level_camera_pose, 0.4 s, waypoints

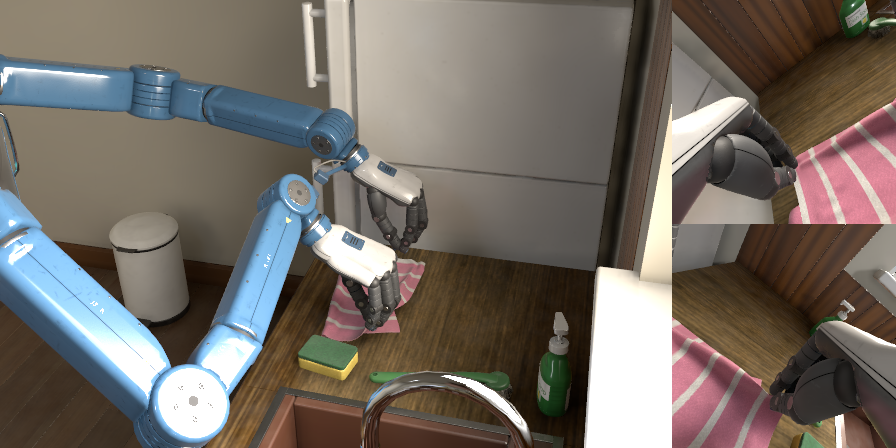R 34 939 1235, 11 99 -3, 96 -11 -26, 0, tips 21 54 178, 30 71 178, 5 69 178, -18 70 173, -40 73 155. L 98 940 1473, 10 99 -3, -96 11 27, 0, tips 20 -59 176, 31 -75 178, 6 -73 178, -18 -74 173, -39 -76 155. Camera 1001, -2 52 86, 100 4 0
R509735559511599497596489474000t500500500i500500500m500500500r500500500l500500500 L524735618510599497404511527000t500500500i500500500m500500500r500500500l500500500

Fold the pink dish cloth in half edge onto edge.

R508735559t502518494i499491497m500496498 Lt501498499i499502499
